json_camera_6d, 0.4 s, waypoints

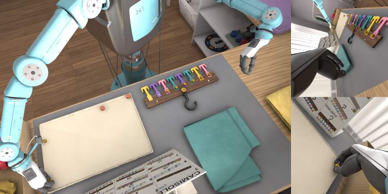R -392 340 815, 5 49 87, 53 72 -44, 7, tips 15 36 124, 24 58 125, 6 59 125. L 455 -118 886, 22 83 51, 86 -41 31, 10, tips 15 -34 124, 21 -59 125, 4 -59 125. Base. Camera 880, -5 -49 -87
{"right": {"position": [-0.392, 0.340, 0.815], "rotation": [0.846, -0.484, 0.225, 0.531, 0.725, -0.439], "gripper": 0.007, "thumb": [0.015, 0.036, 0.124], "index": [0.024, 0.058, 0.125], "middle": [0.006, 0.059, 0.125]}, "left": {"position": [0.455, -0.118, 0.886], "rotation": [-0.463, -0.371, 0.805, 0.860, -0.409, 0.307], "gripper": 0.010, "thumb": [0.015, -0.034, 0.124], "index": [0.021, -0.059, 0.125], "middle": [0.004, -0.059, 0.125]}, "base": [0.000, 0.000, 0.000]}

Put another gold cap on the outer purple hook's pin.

{"right": {"position": [-0.392, 0.341, 0.814], "rotation": [0.845, -0.484, 0.227, 0.532, 0.724, -0.439], "gripper": 0.000, "thumb": [0.015, 0.042, 0.122], "index": [0.023, 0.054, 0.124], "middle": [0.007, 0.055, 0.123]}, "left": {"position": [0.454, -0.118, 0.886], "rotation": [-0.463, -0.371, 0.805, 0.860, -0.408, 0.307], "gripper": 0.010, "thumb": [0.015, -0.034, 0.124], "index": [0.021, -0.059, 0.125], "middle": [0.004, -0.059, 0.125]}, "base": [0.000, 0.000, 0.000]}
